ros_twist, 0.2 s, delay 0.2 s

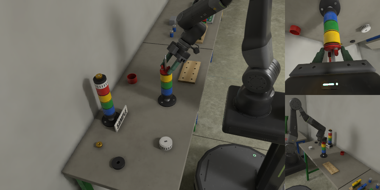R 464 -15 212, 49 49 -72, -71 71 0, 55. Base. Camera 200 856 911, 31 -66 -69, -94 -34 -10

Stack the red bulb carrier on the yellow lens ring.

twist: {linear: {x: -0.001, y: -0.001, z: -0.011}, angular: {x: 0.00, y: 0.00, z: 0.00}}
gripper: {position: 0.046}
cmd_vel: {linear: {x: 0.000, y: 0.000}, angular: {z: 0.00}}
